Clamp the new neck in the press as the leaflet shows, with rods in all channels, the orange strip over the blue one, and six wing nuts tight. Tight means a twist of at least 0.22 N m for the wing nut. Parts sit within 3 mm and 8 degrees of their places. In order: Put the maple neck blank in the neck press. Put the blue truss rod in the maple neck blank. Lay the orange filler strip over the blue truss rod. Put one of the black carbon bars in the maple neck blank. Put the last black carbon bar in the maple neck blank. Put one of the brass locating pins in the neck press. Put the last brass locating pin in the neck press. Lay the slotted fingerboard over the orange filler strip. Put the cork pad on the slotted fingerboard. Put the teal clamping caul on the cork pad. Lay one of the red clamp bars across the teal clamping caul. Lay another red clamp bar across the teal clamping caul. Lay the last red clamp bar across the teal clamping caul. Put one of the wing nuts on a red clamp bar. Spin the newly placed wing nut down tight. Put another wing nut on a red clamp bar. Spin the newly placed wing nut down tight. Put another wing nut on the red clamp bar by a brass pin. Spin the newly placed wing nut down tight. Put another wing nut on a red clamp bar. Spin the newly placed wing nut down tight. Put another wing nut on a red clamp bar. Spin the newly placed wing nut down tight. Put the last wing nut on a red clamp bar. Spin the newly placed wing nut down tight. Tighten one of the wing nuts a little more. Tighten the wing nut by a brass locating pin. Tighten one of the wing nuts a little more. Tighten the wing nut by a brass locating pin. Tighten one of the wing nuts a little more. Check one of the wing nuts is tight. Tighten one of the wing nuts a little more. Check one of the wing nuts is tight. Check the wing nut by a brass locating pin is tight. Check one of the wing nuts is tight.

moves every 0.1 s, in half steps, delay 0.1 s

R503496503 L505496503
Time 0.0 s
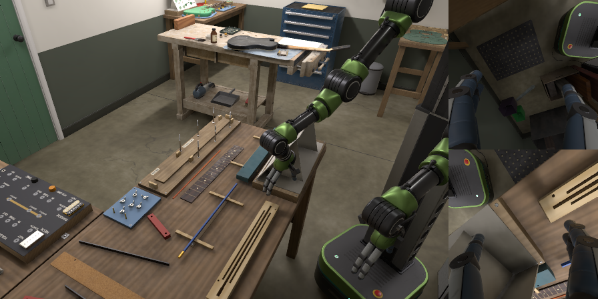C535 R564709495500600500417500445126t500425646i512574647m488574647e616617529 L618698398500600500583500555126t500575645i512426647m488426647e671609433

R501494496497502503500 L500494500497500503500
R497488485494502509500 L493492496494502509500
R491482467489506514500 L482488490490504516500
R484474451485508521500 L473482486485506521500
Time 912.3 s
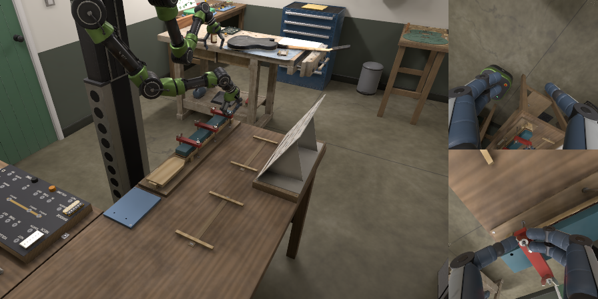C535 R516704628500600499420499440013t500484629i512513629m488515630e422645585 L489658769500600500600500502072t500545645i512457646m488456646e446649700

R497500495500504500500t500504498
Ri500500501
Rt500503499i500501501
Rm500497499
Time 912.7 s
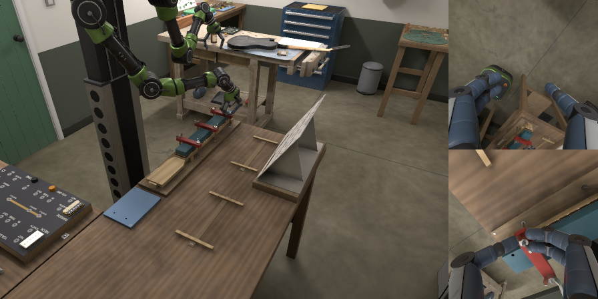C535 R516704628500600499418499442011t500485629i512511628m488515630e422646585 L489658769500600500600500502072t500545645i512457646m488456646e446649700

Rt500502499
Ri500501500
Rm500498499
hold
hold
R498498500
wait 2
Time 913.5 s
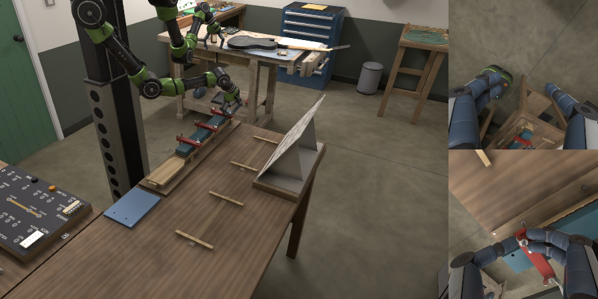C535 R516704628500600499418499442012t500484629i512513629m488514630e422646585 L489658769500600500600500502072t500545645i512457646m488456646e446649700

hold
R497498497500494500500t500502499
R499498496500486500500t500501500m500499500
R499498496500482500500t500499500i500501500m500501500
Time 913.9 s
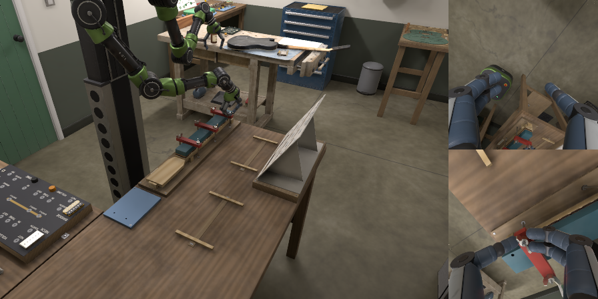C535 R516704628500600499419499441012t500485629i512513629m488514630e422645585 L489658769500600500600500502072t500545645i512457646m488456646e446649700

R499496496502480500500t500497500i500503500m500503500
R498490498502480500500
R498484500500482500500
R498476502500482500500
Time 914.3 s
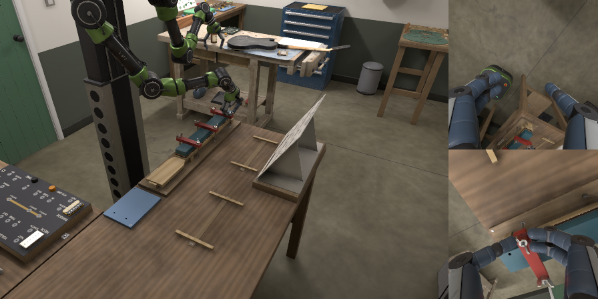C535 R516703628499600499427499432017t500482629i512515629m488516630e423645584 L489658769500600500600500502072t500545645i512457646m488456646e446649700

R496472501500480500500i500502500
R496474501500472500500i500502501m500501501
R495482503500464500500t500499501
R493488505500456500500
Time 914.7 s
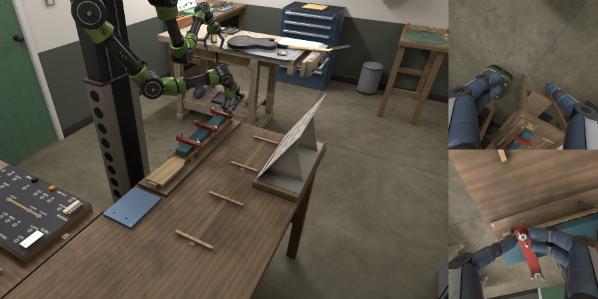C535 R516699628500600499436499423018t500482629i512517630m488517630e424645584 L489658769500600500600500502072t500545645i512457646m488456646e446649701

R488494506502454500500
R484494507502452500500
R482494508502452500500
R477494509500452500500
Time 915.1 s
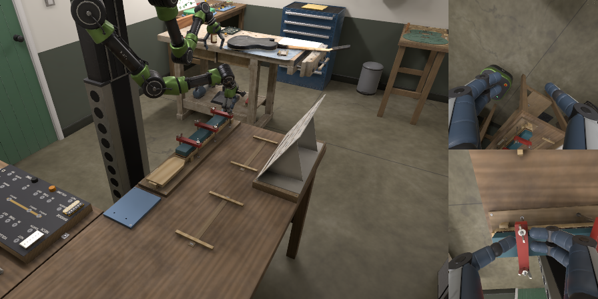C535 R515698629500600499459499409020t500481630i512517630m488518630e426644584 L489658769500600500600500502072t500545645i512457646m488456646e446649701

R475496513500454500500
R474496515500454500500
R474496517500452500500
R471498518500452500500
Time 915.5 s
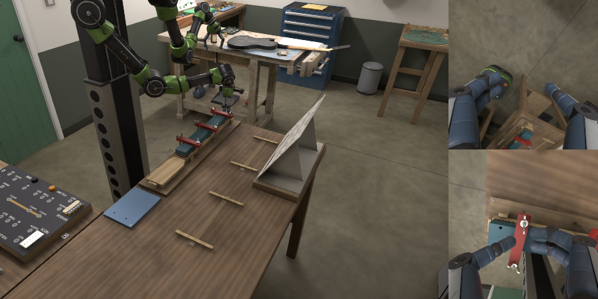C535 R511698631501600499485499401020t500481630i512517630m488518630e427643584 L489658769500600500600500502072t500545645i512457646m488456646e446649701

R469500520500452500500
R468500522502452500500
R470498522500452500500
R472498524500452500500
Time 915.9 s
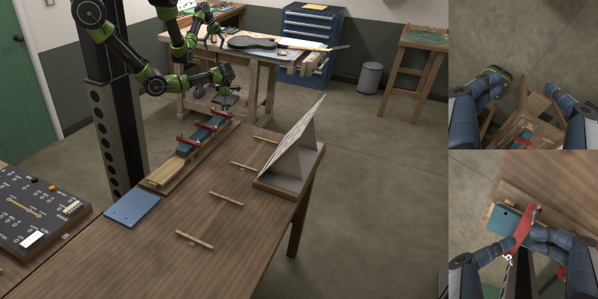C535 R507698635501600499513499401020t500481630i512517630m488518630e427642586 L489658769500600500600500502072t500545645i512457646m488456646e446649701

R472500524500454500500
R470502522500454502500
R473500520500454502500
R475498521500452502500
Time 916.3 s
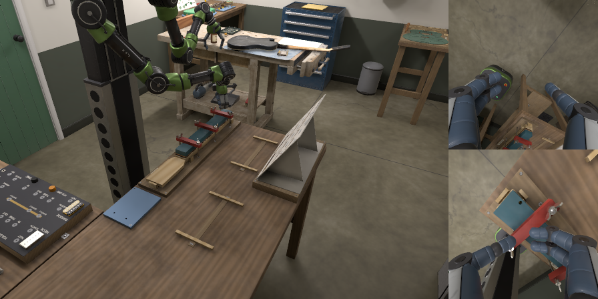C535 R502698639501600499540499408020t500481630i512517630m488518630e429641588 L489658769500600500600500502072t500545645i512457646m488456646e446649700

R477498519502452500500
R478502517502452500500
R480502518500452500500
R482504516500452500500
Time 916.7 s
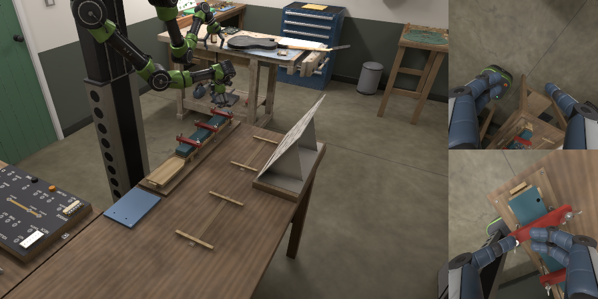C535 R499699642501600500563499423020t500481630i512517630m488518630e431639591 L489658769500600500600500502072t500545645i512457646m488456646e446649700

R485506513500456500500
R488504506500468500500
hold
hold
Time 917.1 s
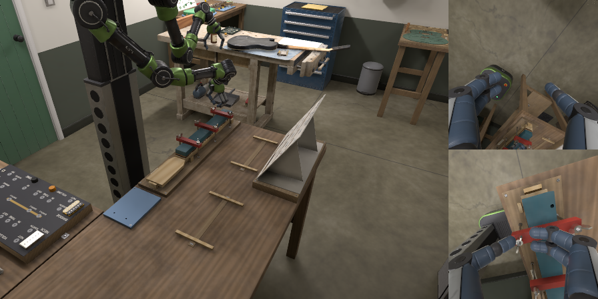C535 R497700644501600500580499439020t500481630i512517630m488518630e433636594 L489658769500600500600500502072t500545645i512457646m488456646e446649700

hold
hold
R498500500
R502504498
R503508497
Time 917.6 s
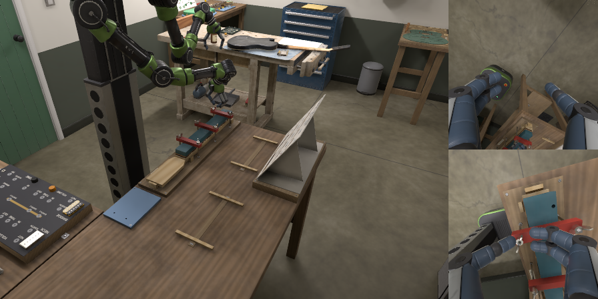C535 R497700644501600500580499441020t500481630i512517630m488518630e433635594 L489658769500600500600500502072t500545645i512457646m488456646e446649700

R503510497
R501512496
R500512498
R498512498
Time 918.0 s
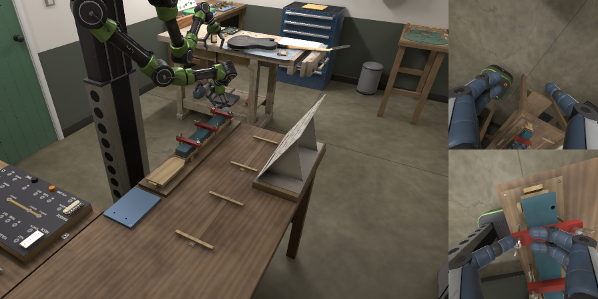C535 R497701644501600500580499441020t500481630i512517630m488518630e434635594 L489658769500600500600500502072t500545645i512457646m488456646e446649700

R496512499
R496508499
hold
hold
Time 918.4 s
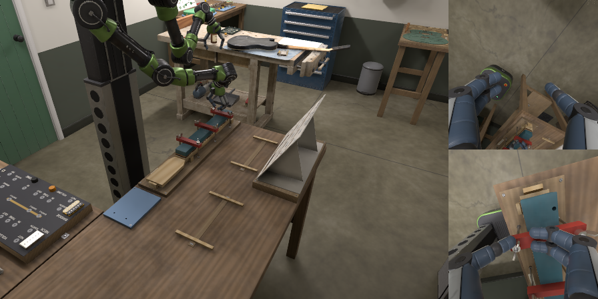C535 R498704644501600500580499441020t500481630i512517630m488518630e435634595 L489658769500600500600500502072t500545645i512457646m488456646e446649700

hold
R498500498
R501500494500502500500
R502498490500506500500
R503498488500514500500
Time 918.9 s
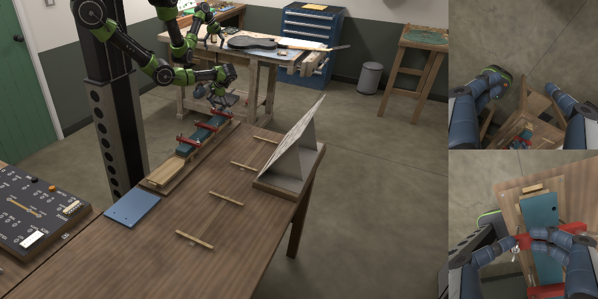C535 R498704643501600500580499440020t500481630i512517630m488518630e435634595 L489658769500600500600500502072t500545645i512457646m488456646e446649700

R501498486500522500500
R499498485500528500500
R499498485500532500500t500502499
R497500487500534500500
